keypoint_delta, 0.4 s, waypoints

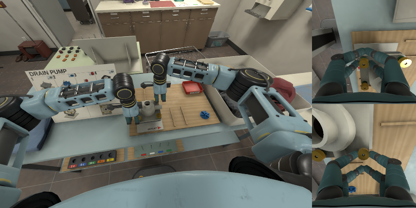R 18 466 367, 0 100 0, -12 0 99, 20, tips 19 -19 130, 19 17 130, -19 5 126, -19 -5 126. L -107 466 244, -1 100 0, -11 0 99, 0, tips 19 7 127, 19 -4 125, -19 -18 131, -19 18 131. Base. Head -9 54. Camera 583, 0 82 58, 100 0 0

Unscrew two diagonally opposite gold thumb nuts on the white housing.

R489500515519499528483499469t500526488i500464478m500477485r500522485 L511499485484501488516501512t500488493i500518488m500535478r500464478 B500500500
